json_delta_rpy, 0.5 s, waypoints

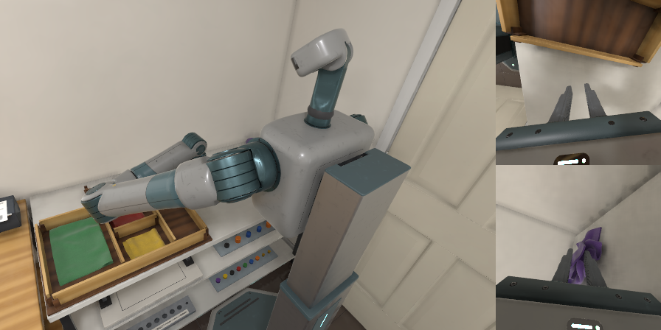R 686 -526 45, 73 -60 -33, -41 0 -91, 27. L 457 80 101, 10 -24 -96, 94 33 1, 30. Base. Camera -319 550 855, 62 -56 -56, -60 -79 12

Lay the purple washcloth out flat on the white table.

{"right": {"position": {"x": 1.7, "y": -6.4, "z": 0.9}, "rotation": {"roll": -0.5, "pitch": 0.1, "yaw": 0.0}}, "left": {"rotation": {"roll": 0.0, "pitch": 0.1, "yaw": 0.0}}}
